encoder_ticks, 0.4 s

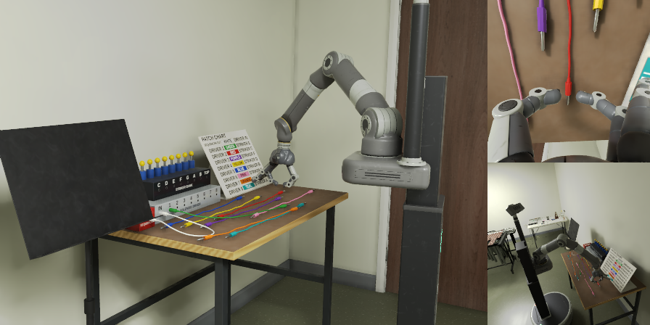R joints 51 52 16 87 -29 46 -32, 550 -401 41, 7 -1 -100, 99 -15 7, 24, tips 0 -25 158, 30 122 159, 0 23 160, -30 122 159. Torso joints 787. Base. Camera -202 1986 545, 36 -92 -16, -93 -37 1
2633,2645,2232,3040,1721,2569,1681,24,0,-25,158,30,122,159,0,23,160,-30,122,159,787,0,0,2048

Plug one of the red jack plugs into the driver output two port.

2626,2681,2222,3034,1724,2531,1697,18,0,-20,158,30,125,157,0,18,160,-30,124,157,787,0,0,2048
